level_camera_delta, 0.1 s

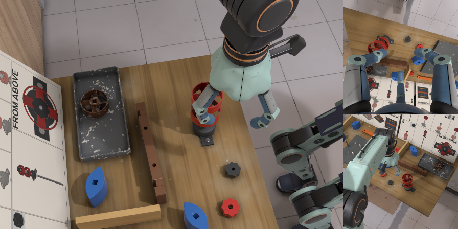R 93 632 387, 0 100 0, -10 0 -100, 68, tips 0 -42 146, 36 21 146, -36 21 146. Base. Camera 1684, -1 86 51, 100 1 0

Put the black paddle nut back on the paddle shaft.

R509516485500511500501t500499500i501500500m500500500
